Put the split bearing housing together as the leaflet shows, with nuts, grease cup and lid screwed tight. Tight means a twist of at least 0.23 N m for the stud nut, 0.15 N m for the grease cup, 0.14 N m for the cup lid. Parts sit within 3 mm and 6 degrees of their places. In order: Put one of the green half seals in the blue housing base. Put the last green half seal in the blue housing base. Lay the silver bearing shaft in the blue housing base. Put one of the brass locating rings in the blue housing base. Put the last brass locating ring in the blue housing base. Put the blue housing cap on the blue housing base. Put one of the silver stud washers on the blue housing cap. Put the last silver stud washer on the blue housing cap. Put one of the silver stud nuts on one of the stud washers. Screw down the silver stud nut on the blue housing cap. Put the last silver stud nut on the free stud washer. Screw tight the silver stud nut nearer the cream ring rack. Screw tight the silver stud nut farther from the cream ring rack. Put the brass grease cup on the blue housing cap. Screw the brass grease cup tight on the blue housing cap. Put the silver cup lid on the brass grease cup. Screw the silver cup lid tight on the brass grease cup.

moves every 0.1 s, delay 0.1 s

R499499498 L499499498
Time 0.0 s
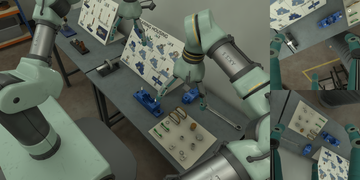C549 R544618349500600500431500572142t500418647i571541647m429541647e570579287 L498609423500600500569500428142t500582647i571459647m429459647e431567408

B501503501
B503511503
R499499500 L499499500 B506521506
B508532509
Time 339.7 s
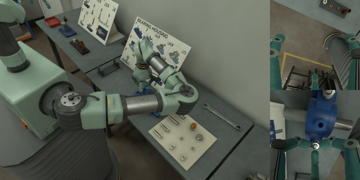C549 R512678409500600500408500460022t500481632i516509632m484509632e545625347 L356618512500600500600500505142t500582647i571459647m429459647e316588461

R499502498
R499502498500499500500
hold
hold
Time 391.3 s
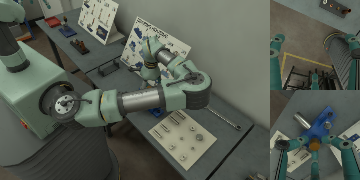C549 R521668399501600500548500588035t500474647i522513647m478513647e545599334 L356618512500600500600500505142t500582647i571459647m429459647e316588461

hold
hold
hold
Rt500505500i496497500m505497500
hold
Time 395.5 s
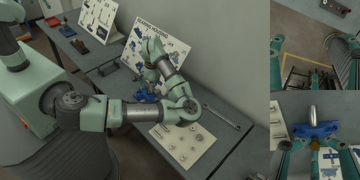C549 R521668399500600500493500600021t500481646i515509645m483509646e546630337 L356618512500600500600500505142t500582647i571459647m429459647e316588461

Rm506494497
hold
Rt500503499i496498498m505496498
Rt500501499i499499499m502498499
Rt500499500i501500500m499500500
R500499498500499500500t500498500i502501500m498501500
R500499498500497500500t500497500i503502500m497501500
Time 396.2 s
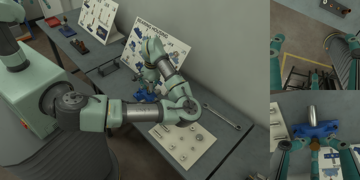C549 R521668399500600500493500600025t500480646i517510645m482510647e546630337 L356618512500600500600500505142t500582647i571459647m429459647e316588461

R500499499500493500500t500496500i503502500m497502500
R501499499500485500500i501501500m497502500
R501499499500467500500t500498500i502501501
R501500499500449500500t500498500i502501501
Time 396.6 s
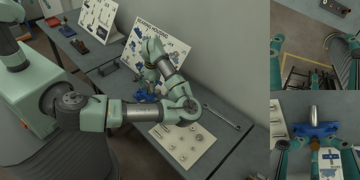C549 R521668399500600499479501598032t500476646i519512645m478512647e546629337 L356618512500600500600500505142t500582647i571459647m429459647e316588461

R500499499501435500500i502501501
R500499499501429500500i502500501
R499498498500427500500
R500499498500427500500i501500500
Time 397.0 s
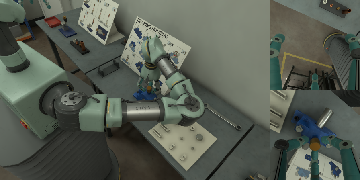C549 R521669399500600500419500558035t500474646i522513647m478512647e547624335 L356618512500600500600500505142t500582647i571459647m429459647e316588461

R500499498500427500500
R500499498500427500500
R500498498500426500500
R500498499500426500500
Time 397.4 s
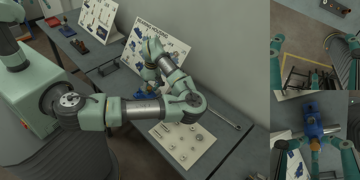C549 R521669399500600500402500482035t500474646i522513646m478512647e547619334 L356618512500600500600500505142t500582647i571459647m429459647e316588461

R500498499500426500500
R500499499500427500500
R499499499500427500500
R499499498500426501500
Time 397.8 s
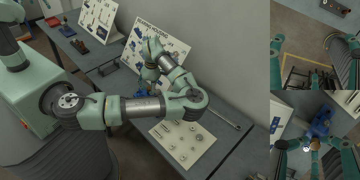C549 R521668399500600500445500416035t500474646i522513646m478512647e547614334 L356618512500600500600500505142t500582647i571459647m429459647e316588461

R499499498500426501500
R500499498500426500500
R500499498500426500500
R500499499500426500500
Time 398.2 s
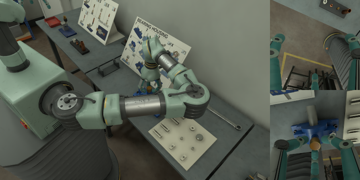C549 R521669399500600500523500403035t500474646i522513646m478512647e547609334 L356618512500600500600500505142t500582647i571459647m429459647e316588461

R500499499500426500500
R501499499501426500500
R500499499500427501500
R500498498500427501500
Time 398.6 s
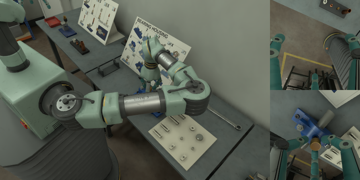C549 R521668399500600500587500450035t500474646i522513646m478512647e547605334 L356618512500600500600500505142t500582647i571459647m429459647e316588461

R500498498500427500500
R500498498500426500500
R500499499500426500500
R500500499500426500500
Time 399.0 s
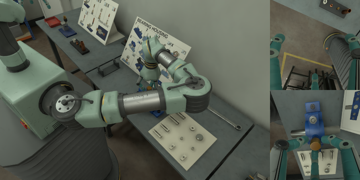C549 R521668399500600499598500518035t500474646i522513646m478512647e546603334 L356618512500600500600500505142t500582647i571459647m429459647e316588461

R501499499500426500500
R500499499500430500500
R500499499500449500500
R500499499500471500500
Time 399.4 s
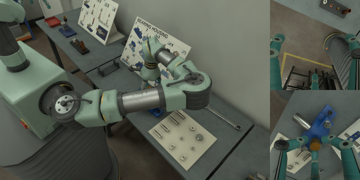C549 R521668399501600500551500586035t500474646i522513646m478512647e545599334 L356618512500600500600500505142t500582647i571459647m429459647e316588461

hold
hold
hold
hold
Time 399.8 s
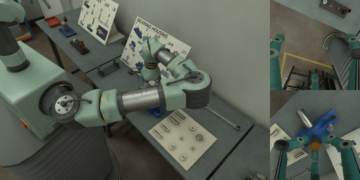C549 R521668399501600500542500591035t500474646i522513646m478512647e545598334 L356618512500600500600500505142t500582647i571459647m429459647e316588461

Rt500504500i496498500m504498500
hold
Rt500504500i496498500m505498500
Rt500504500i496498500m504498500
Rt500501500i499499499m502499499
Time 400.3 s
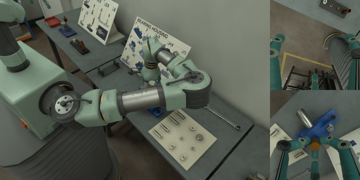C549 R521668399501600500542500591024t500480646i517510646m482510647e545598334 L356618512500600500600500505142t500582647i571459647m429459647e316588461

Rt500503499i495497498m506497497
Rt500504498i493496497m508495496
hold
R500498498500512500500t500504498
R500498498500534500500
R500498498500555500500
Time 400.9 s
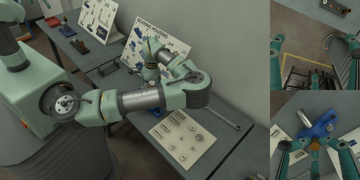C549 R521668399501600499547500588022t500481645i516509646m484510646e545598334 L356618512500600500600500505142t500582647i571459647m429459647e316588461

R499498498501568500500t500504499i493497497
R499498499501573500500
R499498499501575500500t500505498i492497496m508494496
R500498499500575500500i491496496m509493496
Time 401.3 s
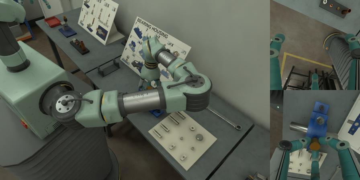C549 R521668399500600500597500526022t500481646i516509646m484510646e546602334 L356618512500600500600500505142t500582647i571459647m429459647e316588461

R500498499500575500500t500506497i490495495m510492495
R499498499500575500500
R499499499500576500500m509493495
R499498498500576500500
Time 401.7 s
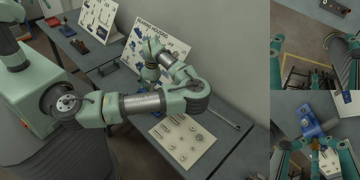C549 R521669399500600499585500447021t500481645i516509646m484510646e547606334 L356618512500600500600500505142t500582647i571459647m429459647e316588461

R499498498500576500500
R499498498500575500500
R499498498500575500500
R500499498500575500500
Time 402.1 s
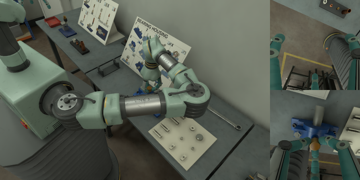C549 R521669399499600500518500402021t500481645i517508646m485510646e547610334 L356618512500600500600500505142t500582647i571459647m429459647e316588461

R500498498500575499500
R500498499500576499500i489497495
R500498499500576500500
R499498499500576500500
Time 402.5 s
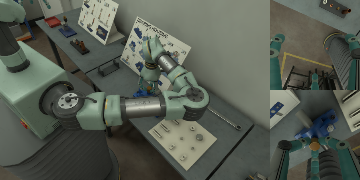C549 R521669399500600500440500420021t500481646i516509646m484509646e547615334 L356618512500600500600500505142t500582647i571459647m429459647e316588461

R500498499500575500500
R499498499500575500500
R499498499500575500500
R500499499500575500500
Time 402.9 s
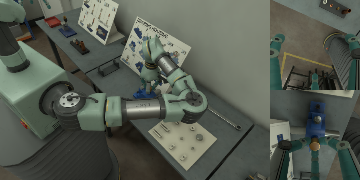C549 R521669399500600500402500480021t500481646i516509646m484509646e547619334 L356618512500600500600500505142t500582647i571459647m429459647e316588461

R500499499500575500500
R500499499500576500500
R500499499500576500500
R500499499500576500500
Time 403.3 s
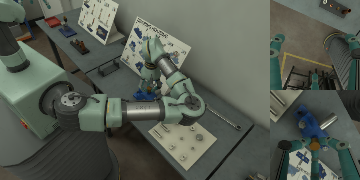C549 R521669399500600500426500567021t500481646i516509646m484509646e547625335 L356618512500600500600500505142t500582647i571459647m429459647e316588461

R500499498500575500500
R500498498500563500500
R500498498500541500500
hold
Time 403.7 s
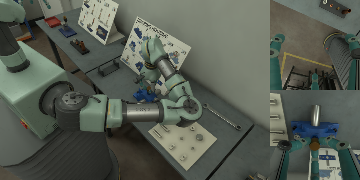C549 R521669399500600500483500599021t500481645i516509646m484509646e546629336 L356618512500600500600500505142t500582647i571459647m429459647e316588461

Rt500504499i493498497m506495497
hold
hold
Rt500503499i495498498m505496498
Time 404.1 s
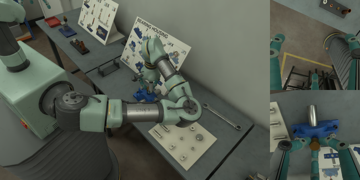C549 R521669399500600500493500600022t500480646i516509646m483509647e546630337 L356618512500600500600500505142t500582647i571459647m429459647e316588461

Rt500501499i498499499m502499499
R499499499500499500500t500499500i501500500m499500500
R499499498500497500500t500498500i502501500m498501500
R499499498500493500500t500497500i503502500m497501500
R500500498500485500500t500496500i503502500m497502500
R500500498500467500500t500498500
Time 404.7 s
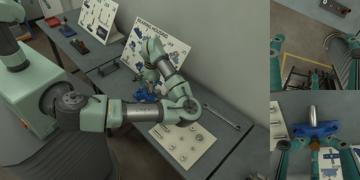C549 R521669399500600500489500599028t500478646i518511646m481511647e546630337 L356618512500600500600500505142t500582647i571459647m429459647e316588461

R500500498500449500500t500499500i502501500m498502500
R500499499500435500500t500499500i502501500m498501500
R500499499500429500500
R500499499500427500500
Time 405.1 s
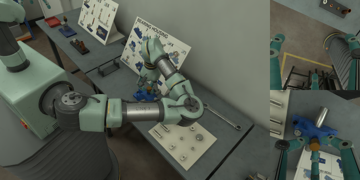C549 R521669399501600500432500573034t500475646i521512646m478512647e547625336 L356618512500600500600500505142t500582647i571459647m429459647e316588461

R500499498500427500500
R500498498500427500500t500499501i501500501
R500498498500427501500
R500498498500426501500
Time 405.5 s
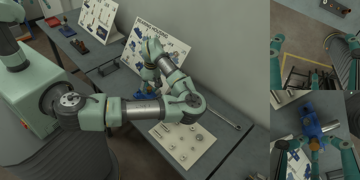C549 R521669399500600500400500502035t500474647i522513647m478512647e547620335 L356618512500600500600500505142t500582647i571459647m429459647e316588461

R500499498500426501500
R500499499500426500500
R500499499501426500500
R500499499501426500500
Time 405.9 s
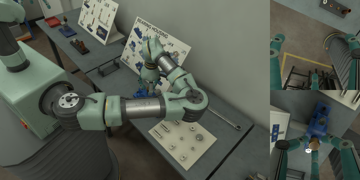C549 R521669399500600500430500429035t500474647i522513647m478512647e547615334 L356618512500600500600500505142t500582647i571459647m429459647e316588461

R500499499500426500500
R501499499500426500500
R501498499500426500500
R501499499500426500500
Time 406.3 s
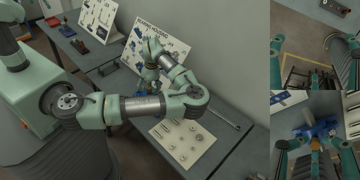C549 R521669399500600500494500400035t500474647i522513647m478512647e547611334 L356618512500600500600500505142t500582647i571459647m429459647e316588461

R500499498500426500500
R500499498500427500500
R499498498500427501500
R499498499500426501500
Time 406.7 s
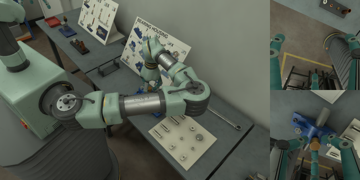C549 R521669399500600499575500434035t500474647i522513647m478512647e547606334 L356618512500600500600500505142t500582647i571459647m429459647e316588461

R499498499500426500500
R500499499500426500500
R500499498501426500500
R500499498500426501500
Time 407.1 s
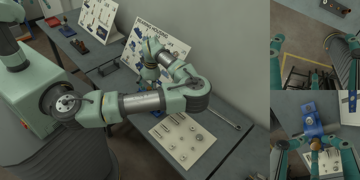C549 R521669399500600499600500509035t500474647i522513647m478512647e546603334 L356618512500600500600500505142t500582647i571459647m429459647e316588461

R500499498500426501500
R501499499500426500500
R501499499500430500500
R501499499500449500500
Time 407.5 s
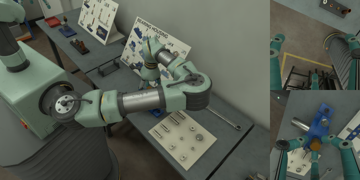C549 R521669399500600500563500578035t500474647i522513647m478512647e546599334 L356618512500600500600500505142t500582647i571459647m429459647e316588461

R500499499500471500500
hold
hold
hold
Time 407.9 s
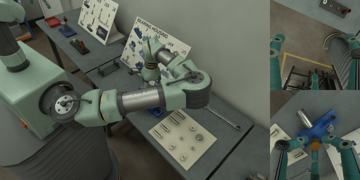C549 R521669399500600500541500591035t500474647i522513647m478512647e545598334 L356618512500600500600500505142t500582647i571459647m429459647e316588461

hold
Rt500506500i495497500m505498500
hold
Rt500506500i495497500m505497500
Rt500503499i496498499m503498499
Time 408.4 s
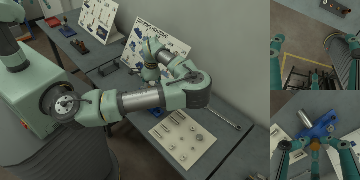C549 R521669399500600500541500591025t500480647i518510647m482511647e545598334 L356618512500600500600500505142t500582647i571459647m429459647e316588461

Rt500506498i493496497m507496497
Rt500505498i494497497m506497497
R500499498500512500500m506496497
R500498498500534500500
R500498498500555500500m505496498
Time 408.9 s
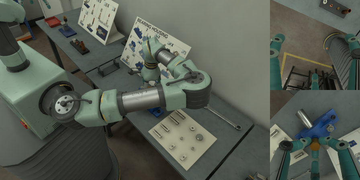C549 R521669399500600499551500586022t500481647i516509646m483510646e545599334 L356618512500600500600500505142t500582647i571459647m429459647e316588461

R500498499500568500500
R500498499501573500500
R501499499501575500500i494498497m506495497
R500499499501576500500t500505498i493497497
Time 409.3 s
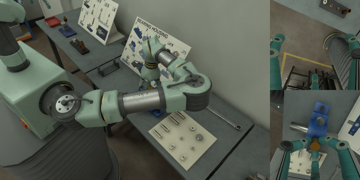C549 R521669399500600500596500527022t500481647i517509646m483510647e546602334 L356618512500600500600500505142t500582647i571459647m429459647e316588461

R500499499500576500500
R500499499500576500500m506495497
R500499498500575500500
R499499498500575500500
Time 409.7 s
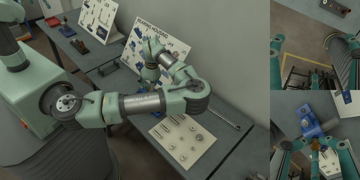C549 R521669399500600500585500447022t500482647i516509646m483510646e547606334 L356618512500600500600500505142t500582647i571459647m429459647e316588461

R499499498500575500500
R499499498500576500500
R499499498500576500500
R499499498500576500500
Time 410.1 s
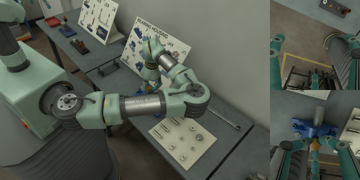C549 R521669399500600500518500402022t500482647i517508646m484510646e547610333 L356618512500600500600500505142t500582647i571459647m429459647e316588461

R499499498500576500500
R499499498500575500500i492499497m505494497
R499499498500575500500
R499499498500575500500
